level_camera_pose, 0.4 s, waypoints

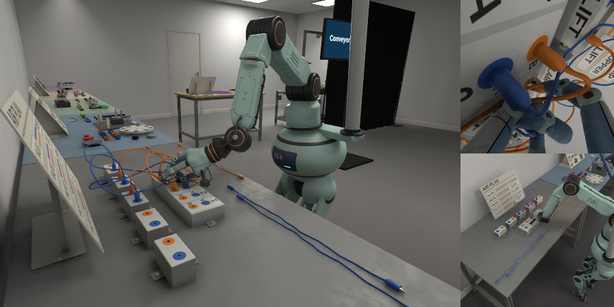R -192 330 803, -87 50 2, -50 -87 -5, 27, tips 0 28 102, 15 9 146, -16 9 146. Base. Camera 390, 0 30 95, 100 -1 0
R452582451413550502450413495027t500500500i500500500m500500500 B500500500

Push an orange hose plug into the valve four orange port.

R452583451413550502450413495026i500499500m501500500
